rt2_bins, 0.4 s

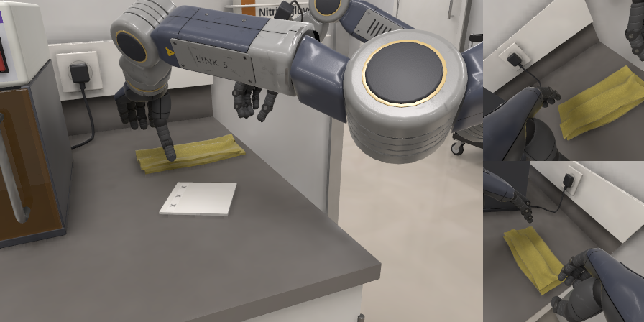R 628 8 81, 10 24 -97, 98 -21 4, 26, tips 15 27 124, 21 69 125, 4 69 125, -12 70 121, -28 72 109. L 738 161 66, 8 -15 -99, -77 62 -15, 96, tips 15 23 117, 21 -114 119, 4 -115 120, -12 -116 117, -28 -109 99. Camera 333 671 277, 41 -83 -38, -91 -42 -4

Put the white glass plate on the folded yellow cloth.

0 61 125 146 178 116 108 175 128 126 128 129 128 128 128 128 128 128 128 128 128 128 128 90 151 123 140 131 75 0 128 124 130 128 131 130 128 131 130 128 130 129 128 129 129
